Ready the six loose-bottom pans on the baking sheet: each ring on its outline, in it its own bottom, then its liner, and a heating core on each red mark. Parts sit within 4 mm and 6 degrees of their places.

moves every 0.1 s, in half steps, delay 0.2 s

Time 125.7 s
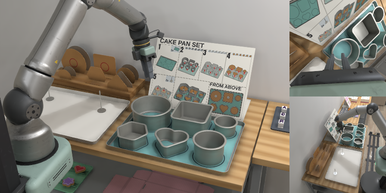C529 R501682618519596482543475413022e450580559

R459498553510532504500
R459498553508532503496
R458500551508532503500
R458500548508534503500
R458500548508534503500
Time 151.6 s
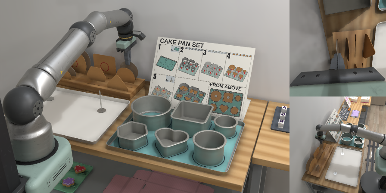C529 R479694680502600502457503410001e442625594

R499444493511500494500
R499438490511500494500
R496438487511498494500
R496442476507496496500
R497452460503494497500
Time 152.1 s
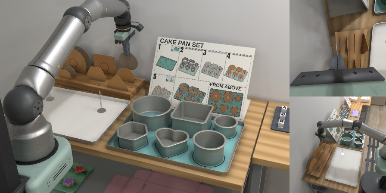C529 R478679678507599513458515411001e439604587

R498472434496486501500
R498486411487480504500
R502492404482478504500
R501494402482478504500
R502496395482478504500
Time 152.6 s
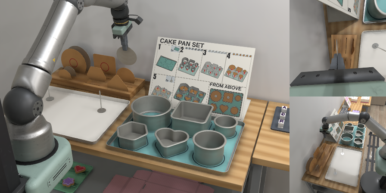C529 R478671661505599509469510406001e438586574

R505498390479476504500
R514498392477476503500
R525498398479476502500
R538500399479474499500
R548502404480474497500e514484469
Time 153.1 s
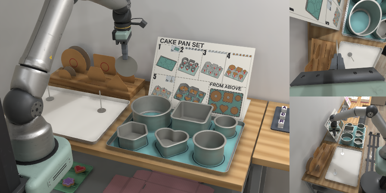C529 R480670632502600492491492401001e438575561

R555504411480476494500
R562506415479476493500
R565506420479476493500
R567506420482476493500
R567508418482476493500
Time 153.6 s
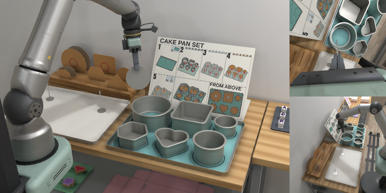C529 R494671607511596475514473405001e441572555

R565508418480476492500
R565506415480476492500
R563504416482478493500
R563502416480478492500
R562502420480476492500e513498482
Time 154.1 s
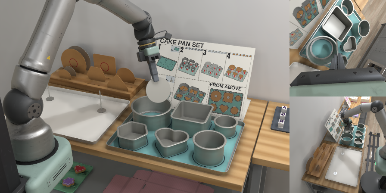C529 R515673582526588461534454418001e444572551

R560502422482476493500
R560502425482476493500
R560504430483476492500
R559506432483480492500
R551508440486484494500
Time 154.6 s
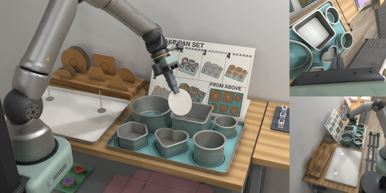C529 R532674560542578454547438437001e448572547

R539510455490486496500
R531512460493490496500
R525514463494494497500
R525520469496496499500
R524526473499496499500
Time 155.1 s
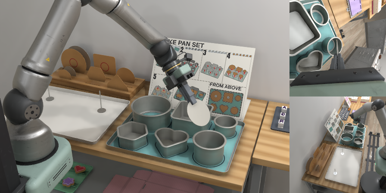C529 R543678547550572452551431449001e452574547

R523528474499498499500
R521528476
R518524482
R513514487
R506506494
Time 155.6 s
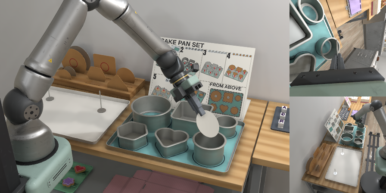C529 R548685541551571452552430451001e458578548

hold
R500500500
hold
hold
R497506497
R496512493
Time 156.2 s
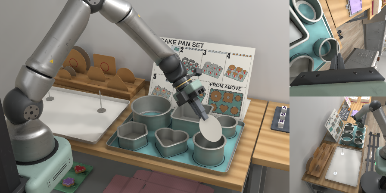C529 R550686539552571452551430451001e459579548

R494518492
R494522494
R497526497
R500528500
R500526500
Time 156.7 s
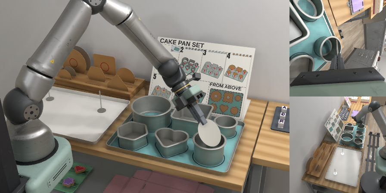C529 R549691538552571452552430451001e460581551

R500522500
R500512500
R500504500
hold
hold
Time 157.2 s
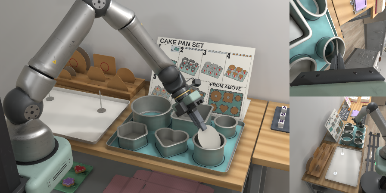C529 R549696538552571452551430451001e461584553

hold
hold
R500500497
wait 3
R503506500
R503512500
R503518500e513510501
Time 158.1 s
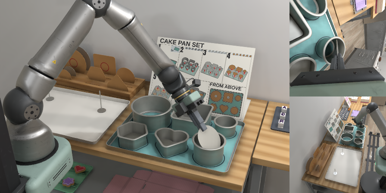C529 R549697538552571452551430451001e462584553

R501520501
R501524501
R501526504
R501522501
R499518499
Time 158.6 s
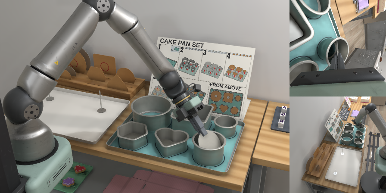C529 R549703538552571452551430451001e465588555

R497512500
hold
hold
hold
R504500496
R508500494
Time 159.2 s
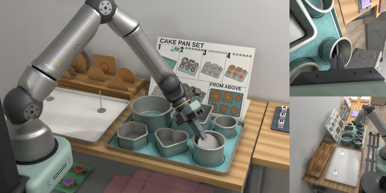C529 R549705538552571452551430451001e465590557

R510502493
R506504494
R504504496
hold
hold
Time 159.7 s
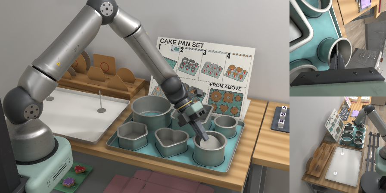C529 R551706536552571452551430451001e467591556

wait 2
R500502500499500499500
hold
R499502501499498499500
R500500500
hold
